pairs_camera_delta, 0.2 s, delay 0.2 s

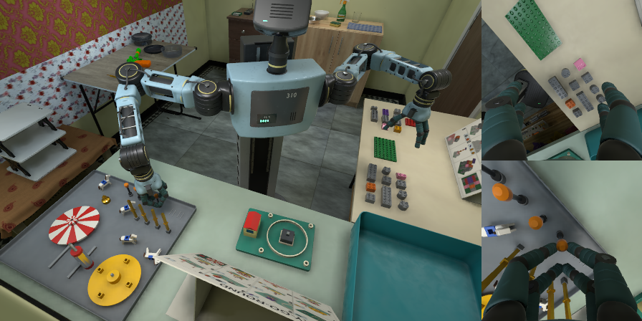R -299 141 903, 6 70 72, 92 -32 24, 10, tips 18 -13 130, 19 14 131, -19 7 131, -19 -5 131. L 636 -103 983, -1 73 68, 54 58 -61, 112, tips 19 66 131, 19 -66 131, -19 -66 131, -19 66 131. Base. Camera 1575, 1 -73 -69

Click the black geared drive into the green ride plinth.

R: position x=+0 y=+0 z=+0 grip=+12 thumb thumb_x=+0 thumb_y=-8 thumb_z=+0 index index_x=+0 index_y=+7 index_z=+0 middle middle_x=+0 middle_y=+10 middle_z=+0 ring ring_x=+0 ring_y=-10 ring_z=+1 | L: position x=+0 y=+0 z=+0 rotation rx=+0.1 ry=+0.0 rz=+0.0 thumb thumb_x=+0 thumb_y=+0 thumb_z=+0 ring ring_x=+0 ring_y=+0 ring_z=+0 | base forward=+0 left=+0 turn_left=+0.0
